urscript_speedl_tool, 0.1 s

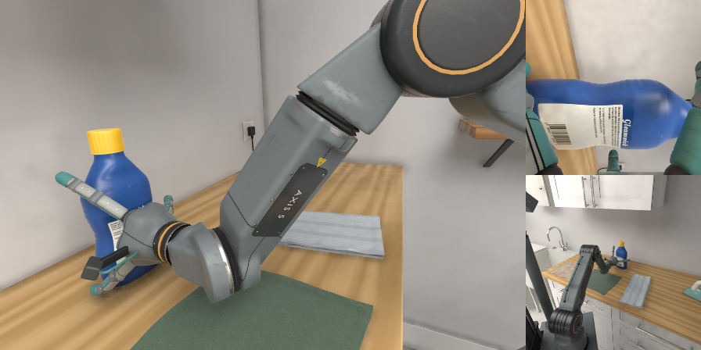R -273 191 415, -86 0 52, 26 -87 42, 142, tips 0 -109 127, 95 55 129, -95 55 129. Camera 304, -2 28 96, 100 6 0

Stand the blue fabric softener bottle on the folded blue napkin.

speedl(in_tool([0.000, 0.000, 0.000, 0.00, 0.00, 0.00]), a=5)
rq_move(0)
set_thumb([0.000, 0.000, 0.000])
set_index([0.000, 0.000, 0.000])
set_middle([0.000, 0.000, 0.000])
